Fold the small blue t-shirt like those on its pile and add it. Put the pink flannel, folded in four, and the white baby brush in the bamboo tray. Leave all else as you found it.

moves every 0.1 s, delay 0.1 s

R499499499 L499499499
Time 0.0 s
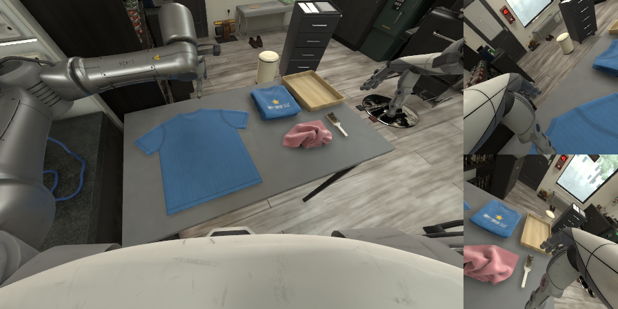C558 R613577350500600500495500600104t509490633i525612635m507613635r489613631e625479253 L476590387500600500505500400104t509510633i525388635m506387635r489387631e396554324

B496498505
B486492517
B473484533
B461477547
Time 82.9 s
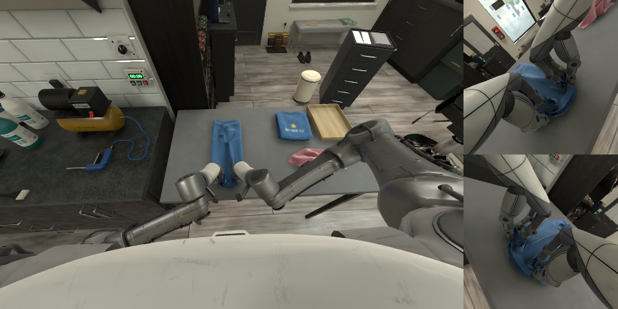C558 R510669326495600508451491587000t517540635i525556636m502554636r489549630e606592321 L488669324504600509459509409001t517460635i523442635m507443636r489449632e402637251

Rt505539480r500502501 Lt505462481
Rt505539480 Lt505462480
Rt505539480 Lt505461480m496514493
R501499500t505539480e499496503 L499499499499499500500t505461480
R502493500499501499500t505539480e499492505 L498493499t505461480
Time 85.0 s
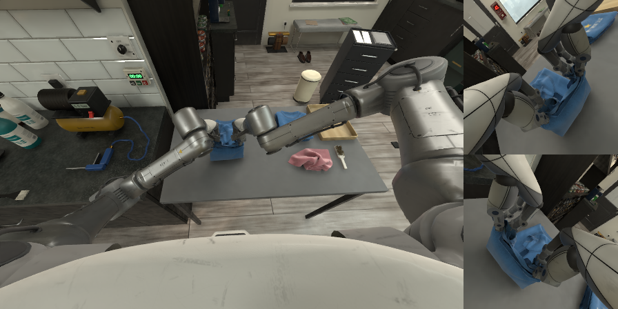C558 R512638358502600494462506592000t517541634i525556636m509555637r489551631e605556332 L483638356498600494470494405000t517459635i527445635m510443637r489449632e412625290

R499496523499500499500t505538480m498485492e493490504 L498496523499500500500t505459479
R500498517t505538480 L498498517499500501500t506459479
R500499509t505538480 L499499509t506459479m495517491
R500498503t505538480 L500499503t506459479
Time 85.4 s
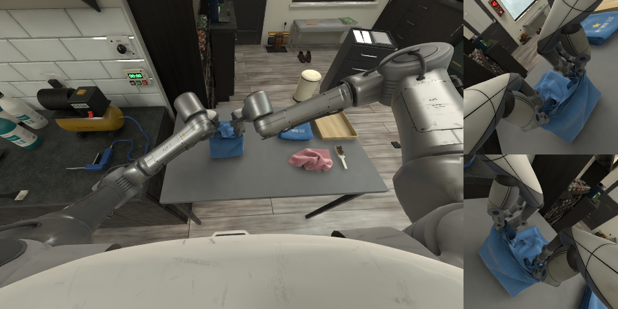C558 R512637368503600491462509592000t517542634i526556636m506554636r489551631e603551333 L483636366498600491470491405000t517459635i526445635m510444637r489449632e414621297

Rt505538480 Lt506459479
Rt505538480 Lt506459479i494520490
Rt505538480 Lt506459479
Rt505538480 L499500499t506459479
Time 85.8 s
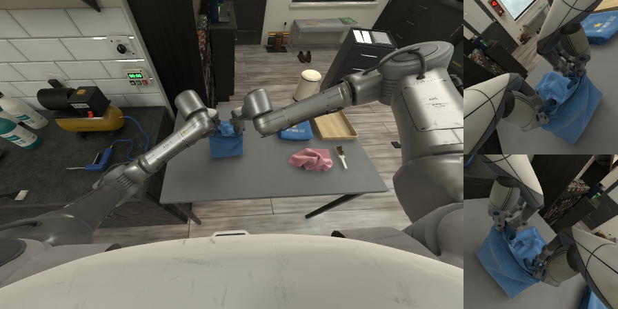C558 R512636369503600492462509592000t517542634i526556636m506554637r489551631e602551334 L483636368497600492470491405000t517459635i526445635m509444637r489449632e414620297

Rt505538480 Lt506459479
Rt505538480 Lt506459479
Rt505538480 Lt506459479
R500500502t505538480 L499499501t506459479
R500500507t505538480 L499499507t506459479
R500500513499500499500t505538480 L499500514499500500500t506459479
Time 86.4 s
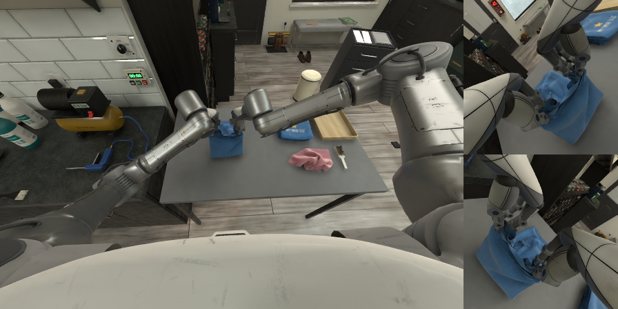C558 R512636370503600492462509592000t517542634i526556636m506554637r489551631e602551334 L483636368497600492471491405000t517460635i526445635m509444637r489449632e414620297

R500499519498500499500t505538480 L499500520498500500500t506459479
R499500525t505538480 L498500524498500501500t506459479
R498500529498500499500t505538480e485495506 L498500528t506459479
R499502530498500499500t505538480e482494507 L498502530499500501500t506459479
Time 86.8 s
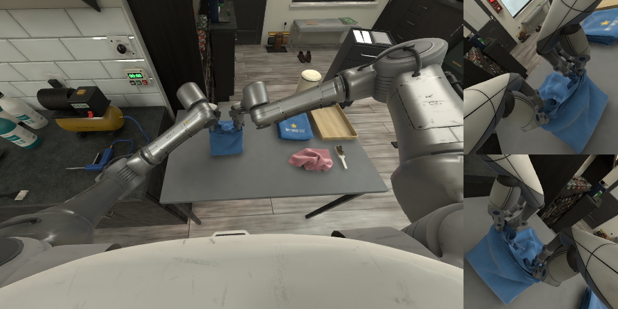C558 R512637378504599490462511592000t517542634i526556636m506554637r489551631e599550335 L483636376497599489470489405000t517460635i526445635m509444637r489449632e416617302

R498503530498499499500t505538480 L498504530498500501500t506459479
R499506530t505538480 L498506530498500501500t506459479
R499508529499500499500t505538480 L498508530498500500500t506459479
R500510529498501499500t505538480 L498510529499500500500t506459479
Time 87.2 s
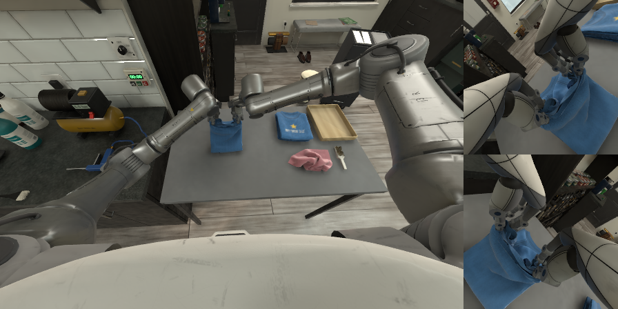C558 R511640392506599486462515591000t517542634i526556636m506554637r489551631e592550338 L482640390495599485471484406000t517460635i526445635m509444637r489449632e421612308

R499512528498500499500t505538480 L498511528499500501500t506459479
R499514527498500499500t505538480 L498514526498500501500t506459479
R499516525498500499500t505538480 L498516525498500501500t506459479
R499519523498500499500t505538480e471516504 L498519524498500501500t506459479
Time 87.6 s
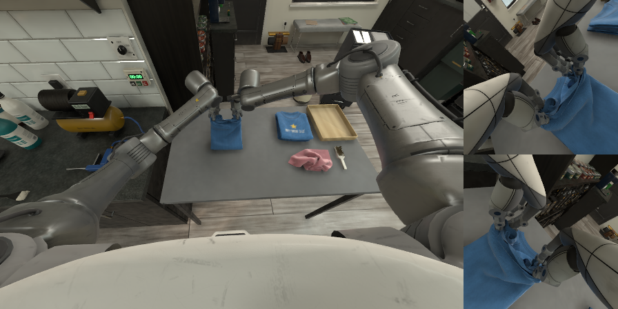C558 R511646404507598482462520591000t517542634i526556636m506554637r489551631e583553340 L482646401495598481470480406000t517460635i526445635m509444637r489449632e427607314

R500522521498500498500t505538480e468518503 L499521521498500501500t506459479
R500522517499500498500t505538480 L499523517498500501500t506459479
R500522511499500499500t505538480 L499522511498500501500t506459479
R500520506499500499500t505538480 L499520506499500501500t506459479
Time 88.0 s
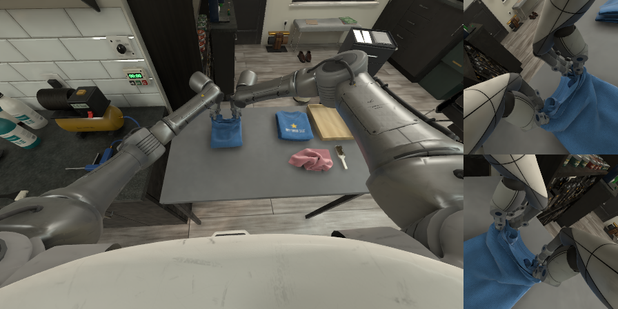C558 R510654412509597478463524590000t517542634i526556636m506554637r489551631e572559341 L482654410493597477471476408000t517460635i526445635m509444637r489449632e435601319

R501516502499500499500t505538480 L499516502499500501500t506459479
R501510500t505538480 L499510500t506459479
R500505499500500499500t505538480 L499504499t506459479
Rt505538480 Lt506459479
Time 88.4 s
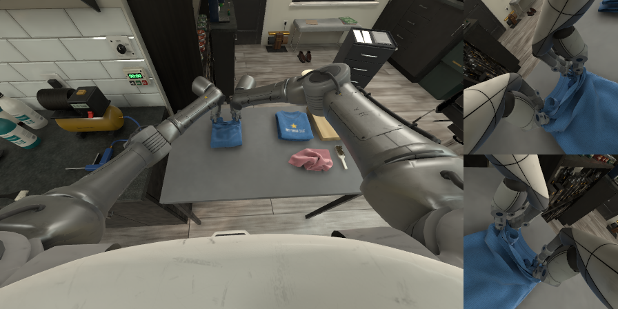C558 R510661413509597476463526589000t517542634i526556636m506554637r489551631e567565340 L482660411493597475471474408000t517460635i526446635m509444637r489449632e440600320

Rt505538480 Lt506459479
Rt505538480 Lt506459479
Rt504535483i494481491m499489493r500502501 L499499499501500500500t505462482i494516492m496514493r500498500
R501499499502500501500t501517493i497496497m500501497r500510501 L499499501502500500500t502481492i497503497m497502496r500489501
R501499500504500502500t498492499i500516501m502515500r500520501 L499499502503500499500t498506498i497486500m499485498r500478500
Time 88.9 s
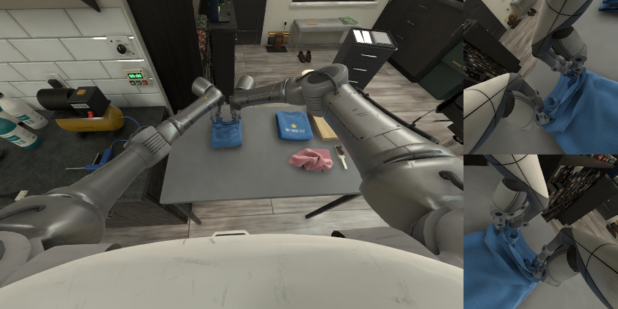C558 R510661414510597476463526589000t517542634i526556636m505554636r489552631e566566340 L482661411493597476471475408000t517459635i528446635m508444637r489449632e440601320

R501499501504499502500t497481500i500520500m502522500r500522500 L500499502504500499500t497518500i497478502m500480499r500477500
R501499501504500502500t496477501i499520499m502515499 L500499501505500499500t496522500i499479500m500481499
R499499500504500502500t498486501i499510499m501512499r500509499 L500499501504500499500t498514501i499488500m499490500r500493499
R499499500504500501500t499496500i499503499m501505500 L499499501504500498500t499504500i499496500
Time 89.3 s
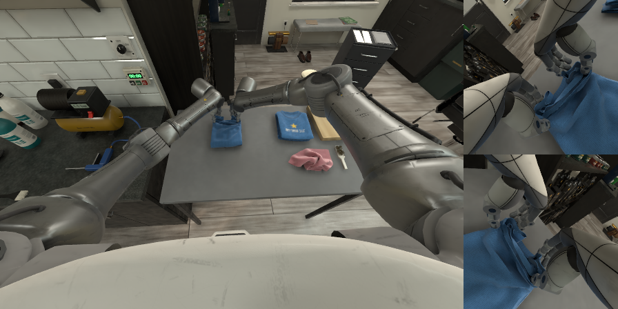C558 R511661415508598481463520590031t515527634i526575636m506573635r489574632e568566340 L481661413494598481471480407031t515473634i526426636m507426635r489424632e438602319

R500499500504500501500t500501500i500499500 L500499502504500498500i499501500r500499500
R500499500504500502500 L500499502504500499500t500499500
R500499500504500502500 L500499502504500499500i500501500
R501499501504500502500 L500499501504500499500
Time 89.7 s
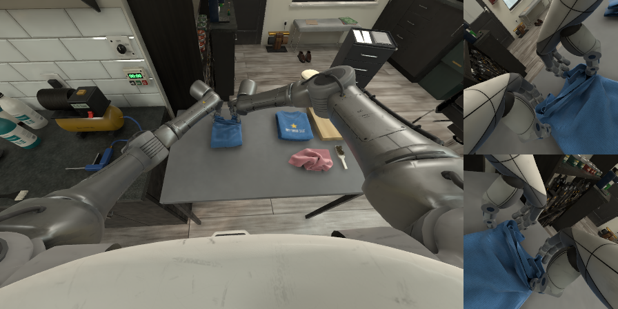C558 R510661416506599487462514591039t514523634i525578635m507578635r489578631e571567340 L481661415496599486471486406038t514477634i525422635m506422635r489422631e437604318

R500499500504500502500 L500500502504500499500
R500499500504500502500e501505499 L499500502504500498500
R500500500504500502500 L499499502504500498500
R500500502503500502500 L499499503504500499500
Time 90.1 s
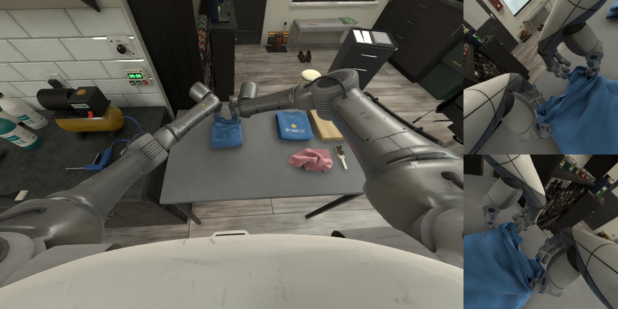C558 R510661417503600492462508592038t514524634i525578635m507578635r489578631e573568339 L481661416498600492470491405038t514476634i525423636m506422635r489422631e436605317

R500500504503500501500 L500499505504500499500
R500500507503500501500 L500500506
R500500507 L500500508502500499500
R500499507502500501500 L501499508503500499500
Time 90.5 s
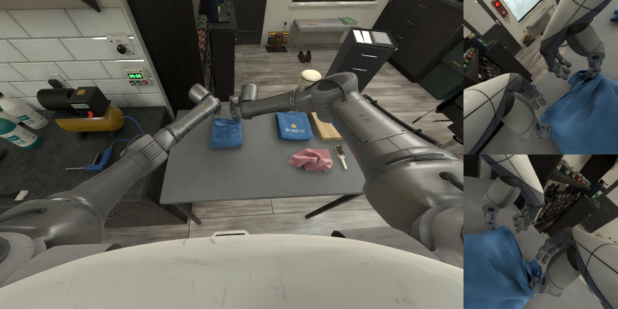C558 R510662419502600496462504592038t514524634i525578635m507578635r489578631e574570339 L481661419499600496470496405038t514476634i525423636m506422635r489422631e436605317

R499499508503500501500 L501499507
R500497506 L500497505502500500500
R501491503501499500500 L499491503502501500500
R502484500501498500500 L498484501501502500500
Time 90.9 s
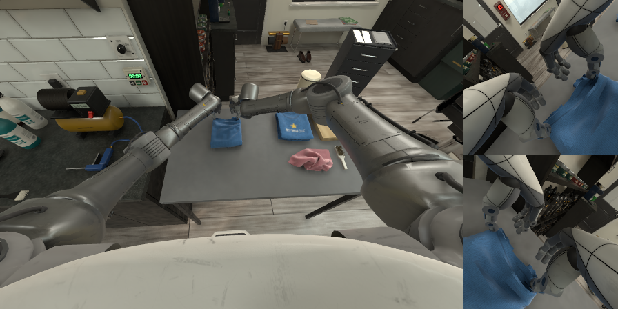C558 R510662423500600499462501592038t514524634i525578635m507578635r489578631e572572338 L482662423500600499470499405038t514476634i525423636m506422635r489422631e439604318

R502479499501497500500e503484503 L497479499500503500500
R504478498500496500500 L496478498500504500500
R505478496500492500500 L495479498500508500500
R506480494500490500500 L494482497500510500500
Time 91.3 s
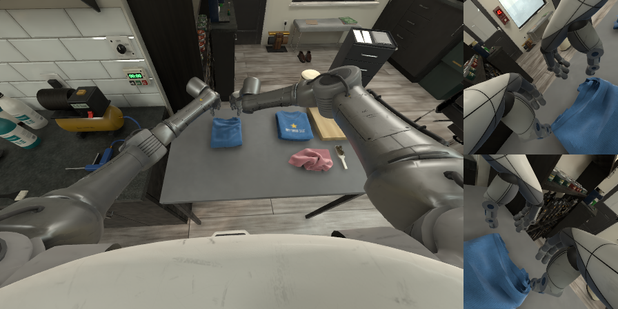C558 R511654424500600500458500591038t514524634i525578635m507578635r489578631e574565340 L480654424500600500466500406038t514476634i525423636m506422635r489422631e435602319

R506481491499489500500 L494484495500511500500e487488505
R507482487499489500500 L494485493500511500500
R507481484500489500500 L493485492500511499500
R508484481500489500500 L493486490499511499500
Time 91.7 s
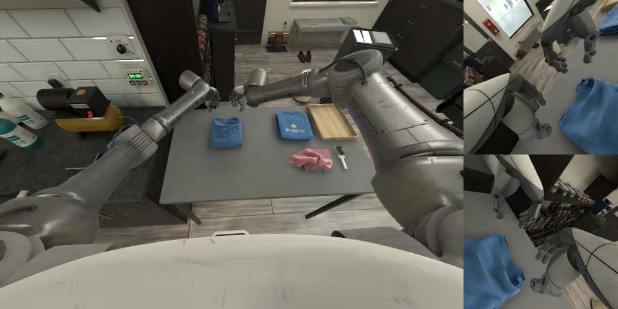C558 R513648422500600500446500584038t514524634i525578635m507578635r489578631e580557340 L478648423500600501454500411038t514476634i525423636m506422635r489422631e428599320

R509484478499489500500 L492487489499511500500
R510486474499489500500 L493488487499511500500
R510487471499489500500e518479495 L492489486500511499500
R510488468499489500500e517479494 L491490484500511499500
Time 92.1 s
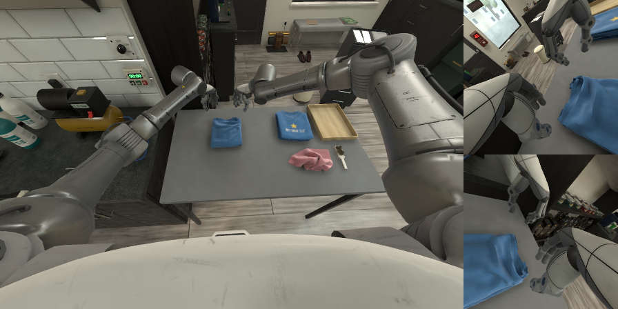C558 R517640414500600500432500573038t514524634i525578635m507578635r489578631e590549338 L475642418500600500439500421038t514476634i525423636m506422635r489422631e421597319

R511489466499489500500 L491491483499511500500
R512492462499489500500 L491493481499511500500
R512492460499489500500 L491492480499511500500
R512495457499489500500 L491495479499511500500
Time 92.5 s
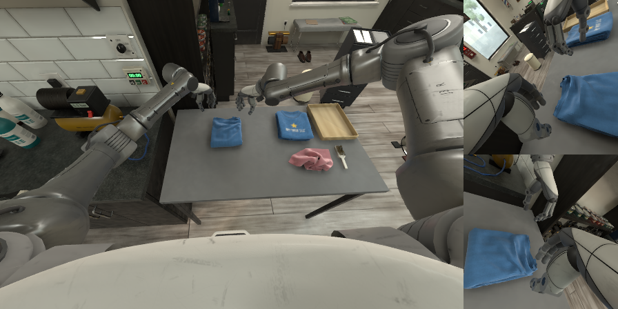C558 R521635403500600501422500563038t514524634i525578635m507578635r489578631e600541334 L472639413500600500428500430038t514476634i525423636m506422635r489422631e414596317

R511496459499490500500 L491496480500510500500
R510498463499492500500 L492498482500508500500
R508499470499494500500 L493499485499506500500
R505500480499496500500 L495500490499504499500
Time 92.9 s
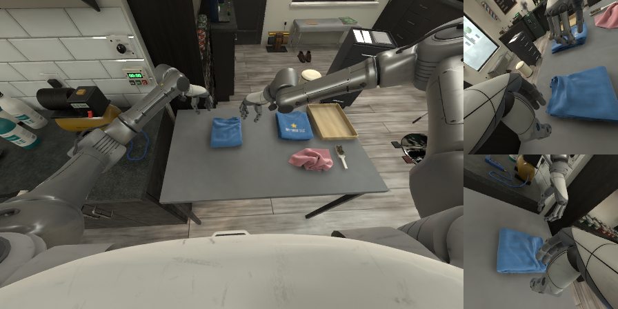C558 R526633387500600501414499551038t514524634i525578635m507578635r489578631e611538328 L468637405500600501418500442038t514476634i525423636m506422635r489422631e406597314

R502501490 L498499495
R499500496499499500500 L499499498499500500500
hold
R499499498
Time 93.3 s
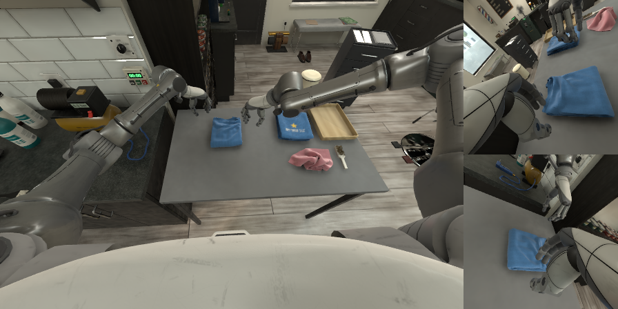C558 R528634381500600500411500546038t514524634i525578635m507578635r489578631e614538327 L467637402500600500416500446038t514476634i525423636m506422635r489422631e404597313

B502498500
B508489500
B517477500
B525465500
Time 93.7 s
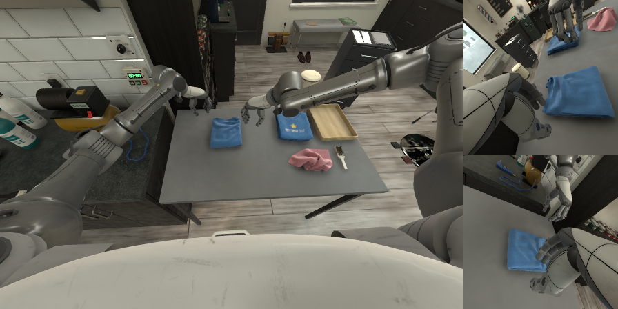C558 R528633381500600500411500546038t514524634i525578635m507578635r489578631e615537328 L467637402500600500416500446038t514476634i525423636m506422635r489422631e406597314

B531457499
B534454499
B534455499
B529460499
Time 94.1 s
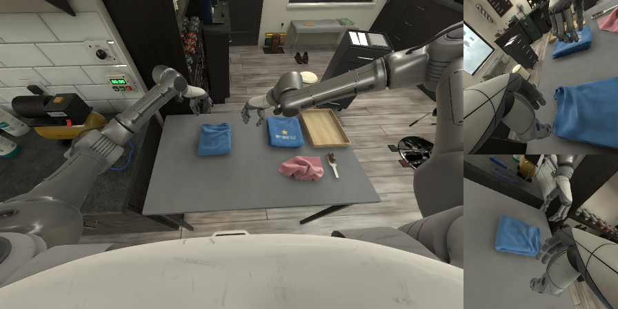C558 R528634381500600500411500546038t514524634i525578635m507578635r489578631e613537327 L467637402500600499416500446038t514476634i525423636m506422635r489422631e405597313

B522470500
B513482500
hold
hold
